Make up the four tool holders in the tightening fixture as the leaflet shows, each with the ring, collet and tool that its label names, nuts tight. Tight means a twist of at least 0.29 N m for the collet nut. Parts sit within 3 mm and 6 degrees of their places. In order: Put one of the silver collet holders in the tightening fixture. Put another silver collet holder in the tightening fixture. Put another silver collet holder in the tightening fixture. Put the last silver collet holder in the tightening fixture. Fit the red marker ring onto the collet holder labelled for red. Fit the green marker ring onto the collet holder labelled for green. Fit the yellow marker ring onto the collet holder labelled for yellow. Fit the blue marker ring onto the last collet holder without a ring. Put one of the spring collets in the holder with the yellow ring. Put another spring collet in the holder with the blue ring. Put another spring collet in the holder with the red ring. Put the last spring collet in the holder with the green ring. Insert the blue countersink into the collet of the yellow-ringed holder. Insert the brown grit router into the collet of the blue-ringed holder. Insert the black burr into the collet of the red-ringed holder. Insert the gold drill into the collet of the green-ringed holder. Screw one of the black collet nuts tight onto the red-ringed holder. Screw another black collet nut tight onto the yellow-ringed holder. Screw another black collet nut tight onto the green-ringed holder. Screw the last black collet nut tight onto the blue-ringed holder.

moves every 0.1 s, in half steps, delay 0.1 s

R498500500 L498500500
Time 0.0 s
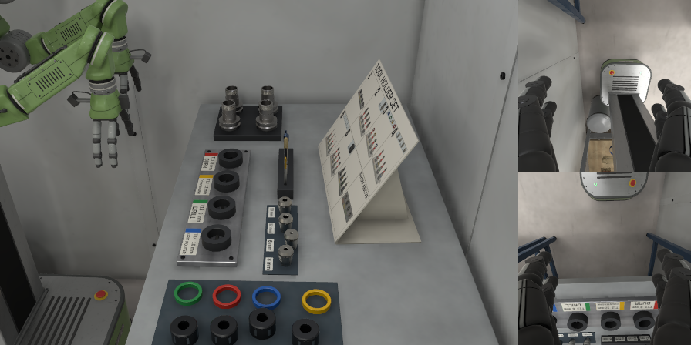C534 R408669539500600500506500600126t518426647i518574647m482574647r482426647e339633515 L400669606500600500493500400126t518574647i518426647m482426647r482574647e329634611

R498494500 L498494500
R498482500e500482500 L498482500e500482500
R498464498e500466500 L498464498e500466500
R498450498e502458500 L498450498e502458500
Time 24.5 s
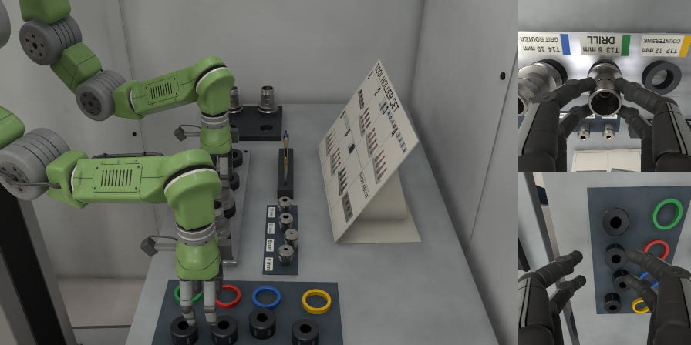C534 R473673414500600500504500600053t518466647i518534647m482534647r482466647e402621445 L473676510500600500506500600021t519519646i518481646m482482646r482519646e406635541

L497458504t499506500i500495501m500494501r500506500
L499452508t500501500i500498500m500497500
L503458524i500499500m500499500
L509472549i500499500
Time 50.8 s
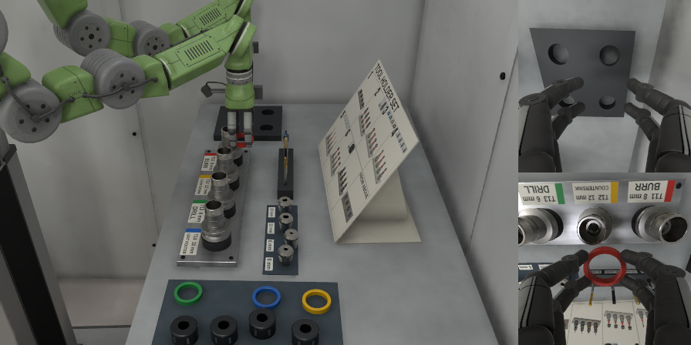C534 R484665544500600499504501600038t519473646i518527646m482527646r482474646e427604492 L484674634500600500505500600052t518534647i518466647m482466646r482535647e424619585

R456506591
R468518561
R482524533
R491520509
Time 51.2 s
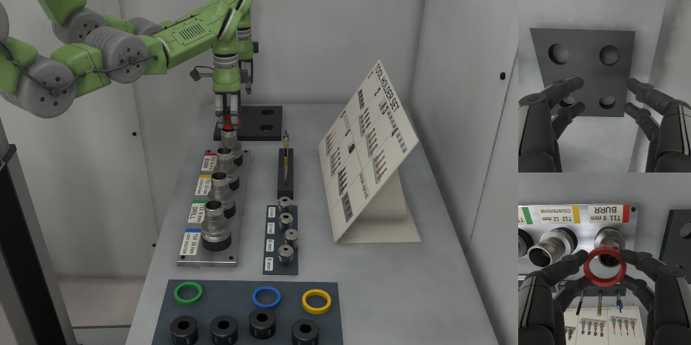C534 R476666564500600499504501600038t519473646i518527646m482527646r482474646e427597504 L484673634500600500505500600052t518534647i518466647m482466646r482535647e424618585

hold
hold
hold
Ri501481494m501481494r501518494
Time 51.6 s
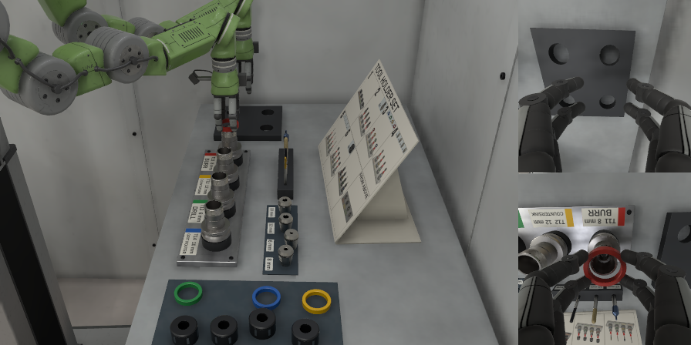C534 R475668566500600500504500600038t519473646i518527646m482527646r482474646e427598505 L484673634500600500505500600052t518534647i518466647m482466646r482535647e424618585

Ri501481494m501481494r501518494
Ri501481494m501481494r501518494
R497498494i501481494m501480494r501518494
R497498494i501481494m501480494r501518494
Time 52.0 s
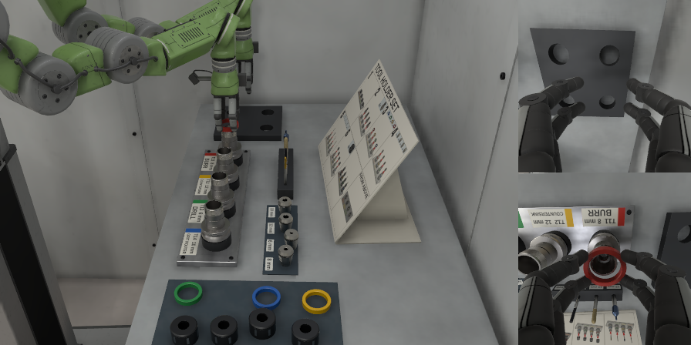C534 R475669566500600500504500600038t519473646i518527646m482527646r482474646e427598505 L484673634500600500505500600052t518534647i518466647m482466646r482535647e424618585

Ri501481494m501480494r501518494
Ri501481494m501480494r501518494
Ri501481494m501480494r501518494
R498508498i502481494m502480494r502518494
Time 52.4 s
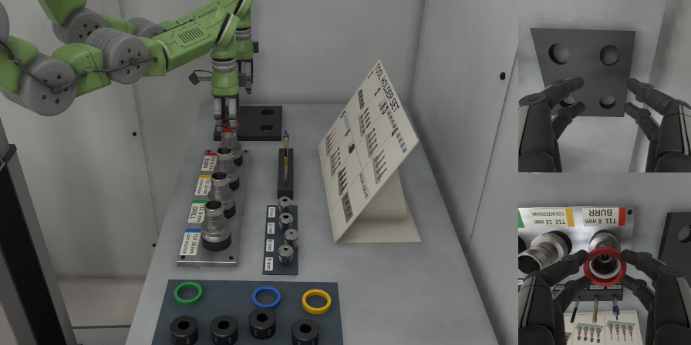C534 R475669565500600500504500600038t519473646i518527646m482527646r482474646e427598505 L484673634500600500505500600052t518534647i518466647m482466646r482535647e424618585

R498524498i502481494m502480494r502518494
R497538496i502481494m502480494r502518494
R497546496i502481494m502480494r502518494
R498546498i502481494m502480494r502518494
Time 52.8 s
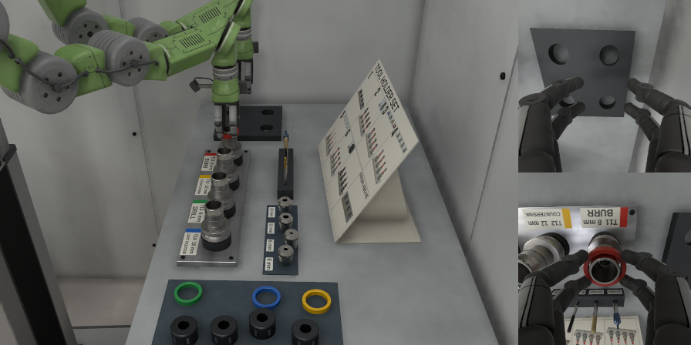C534 R475675565500600499504501600038t519473646i518527646m482527646r482474646e427599505 L484673634500600500505500600052t518534647i518466647m482466646r482535647e424618585

R498544498i502481494m502480494r502518494
R498532498t499507498i501490498m501490498r501510498
R498516498t500501500i500500501m500499500r500501500
R498502498t500499500i500501500m500501500r500499500
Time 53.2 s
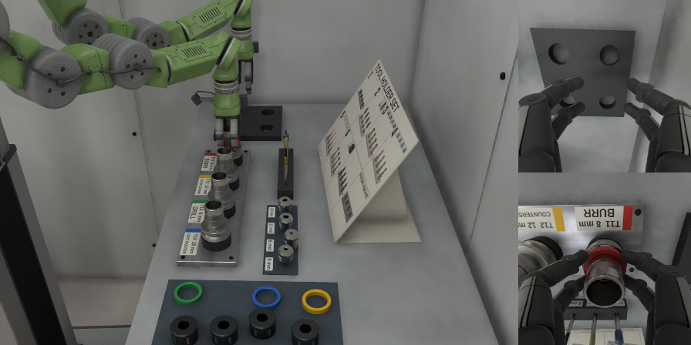C534 R476683566500600500504501600039t519473646i518527646m482527646r482473646e428602507 L484673634500600500505500600052t518534647i518466647m482466646r482535647e424618585

R496502497t500499500i500502500m500502500r500499500
Rt500498500i500502500m500502500r500499500
Rt500498500i500503500m500502500r500498500
Rt500493500i500507500m500506500r500492500
